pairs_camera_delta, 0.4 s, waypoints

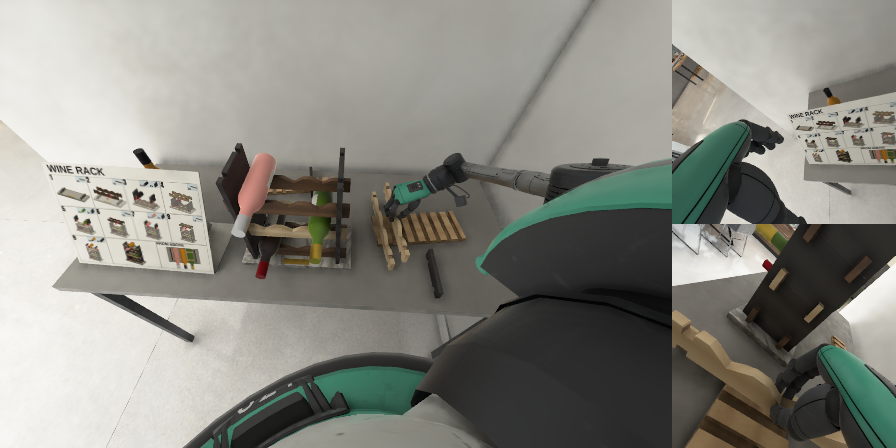R 190 -22 765, -19 63 75, -98 -5 -21, 8, tips 15 36 124, 24 59 125, 6 59 125, -10 40 59, -21 40 54. L -532 -90 181, -1 63 78, 45 70 -55, 96, tips 15 12 123, 21 -106 124, 4 -106 125, -13 -107 122, -28 -104 102. Base. Head -27 50. Camera 658, 1 -63 -78

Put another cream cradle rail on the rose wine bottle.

R: position x=+0 y=-10 z=-13 rotation rx=-0.1 ry=-0.1 rz=+0.1 grip=-8 thumb thumb_x=+1 thumb_y=+11 thumb_z=-4 index index_x=-1 index_y=-4 index_z=-1 middle middle_x=+0 middle_y=-5 middle_z=-2 ring ring_x=+0 ring_y=+2 ring_z=-3 little little_x=+0 little_y=+2 little_z=-3 | L: position x=+0 y=+1 z=+0 rotation rx=+0.0 ry=-0.1 rz=+0.0 | base forward=+0 left=+0 turn_left=+0.0 | head pan=+0.1 tilt=+0.0
